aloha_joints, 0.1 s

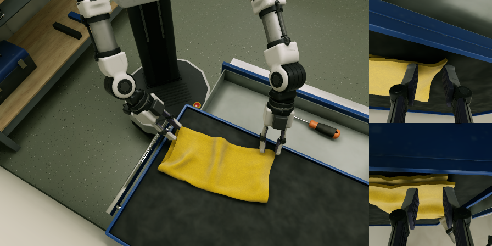R joints 126 -9 89 78 -31 -112, 686 -76 1001, 37 49 -79, -80 60 0, 30. L joints 110 -2 49 22 -35 -38, 824 179 993, 45 -22 -87, 43 90 0, 31. Torso joints 700. Camera 1087 -117 1766, -47 9 -88, 28 96 -5
[1.920, -0.038, 0.856, 0.379, -0.606, -0.670, 0.32, 2.206, -0.160, 1.552, 1.363, -0.544, -1.962, 0.32, 0.700]

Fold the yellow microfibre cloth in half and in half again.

[1.910, -0.037, 0.856, 0.384, -0.597, -0.677, 0.32, 2.205, -0.160, 1.552, 1.363, -0.544, -1.962, 0.32, 0.700]
